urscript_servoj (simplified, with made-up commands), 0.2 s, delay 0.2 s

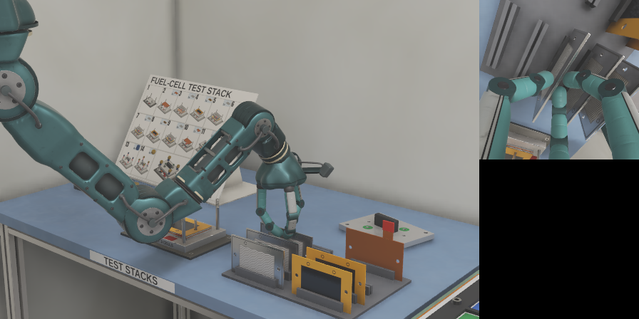R joints 6 36 96 11 -93 158, 599 -49 80, 3 -10 -99, -95 -32 0, 11, tips 0 -16 152, 12 7 152, -9 5 152. Torso joints 635. Base. Camera -216 -1256 641, 49 83 -27, 86 -51 0
servoj([0.1080, 0.6328, 1.6769, 0.1973, -1.6277, 2.7505])
rq_move(236)
set_thumb([0.000, -0.016, 0.152])
set_index([0.012, 0.007, 0.152])
set_middle([-0.009, 0.005, 0.152])
set_torso([0.635])
set_base([0.000, 0.000, 0.0000])

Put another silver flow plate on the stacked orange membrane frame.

rq_move(255)
set_thumb([0.000, -0.008, 0.148])
set_index([0.002, 0.002, 0.146])
set_middle([0.004, -0.002, 0.146])
set_base([0.000, 0.000, 0.0001])
